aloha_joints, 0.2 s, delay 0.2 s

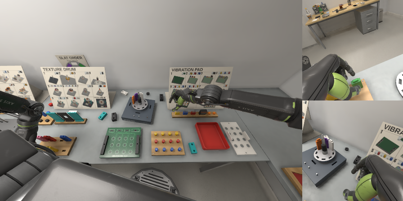R joints 91 38 -105 107 -112 35 -116, 479 -7 164, -17 38 -91, 91 42 0, 28, tips 15 17 124, 15 77 125, 6 43 74, -10 40 66, -21 39 59. L joints -28 119 -44 96 -69 61 14, 100 649 91, -10 36 -93, 96 26 0, 14, tips 15 -26 125, 15 -67 125, 6 -43 74, -10 -40 66, -22 -39 60. Torso joints 449. Base. Camera 98 21 616, 64 16 -75, 25 -97 0
[-0.489, 2.085, -0.760, 1.679, -1.212, 1.062, 0.241, 0.15, 0.015, -0.026, 0.125, 0.015, -0.067, 0.125, 0.006, -0.043, 0.074, -0.010, -0.040, 0.066, -0.022, -0.039, 0.060, 1.585, 0.657, -1.826, 1.859, -1.957, 0.610, -2.022, 0.29, 0.015, 0.017, 0.124, 0.015, 0.077, 0.125, 0.006, 0.043, 0.074, -0.010, 0.040, 0.066, -0.021, 0.039, 0.059, 0.449, 0.000, 0.000, 0.000]

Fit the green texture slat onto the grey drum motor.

[-0.515, 2.044, -0.729, 1.653, -1.212, 1.071, 0.260, 0.15, 0.015, -0.026, 0.125, 0.015, -0.067, 0.126, 0.006, -0.043, 0.074, -0.010, -0.040, 0.066, -0.021, -0.039, 0.059, 1.585, 0.657, -1.826, 1.859, -1.957, 0.610, -2.021, 0.29, 0.015, 0.017, 0.124, 0.015, 0.076, 0.125, 0.006, 0.043, 0.074, -0.010, 0.040, 0.066, -0.021, 0.039, 0.059, 0.449, 0.000, 0.000, 0.000]
